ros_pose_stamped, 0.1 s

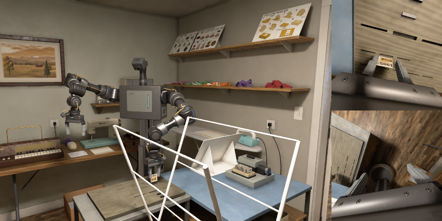R 580 -255 1145, 0 0 -100, 0 -100 0, 110. L 485 255 883, 0 0 -100, 78 -63 1, 49. Base. Camera 1836 760 1502, -94 -30 -14, -30 95 0
right_pose: {position: {x: 0.5801, y: -0.2553, z: 1.1455}, orientation: {x: -1.000, y: 0.000, z: 0.001, w: 0.000}}
right_gripper: {position: 0.1100}
left_pose: {position: {x: 0.4846, y: 0.2546, z: 0.8830}, orientation: {x: 0.902, y: 0.432, z: 0.001, w: 0.002}}
left_gripper: {position: 0.0491}
base: {forward: 0.0000, left: 0.0000, turn_left: 0.000}

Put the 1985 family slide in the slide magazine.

right_pose: {position: {x: 0.5798, y: -0.2553, z: 1.1458}, orientation: {x: -1.000, y: 0.000, z: 0.001, w: 0.000}}
left_pose: {position: {x: 0.4816, y: 0.2645, z: 0.9379}, orientation: {x: 0.902, y: 0.432, z: 0.000, w: 0.001}}
left_gripper: {position: 0.0453}
base: {forward: 0.0000, left: 0.0001, turn_left: 0.000}
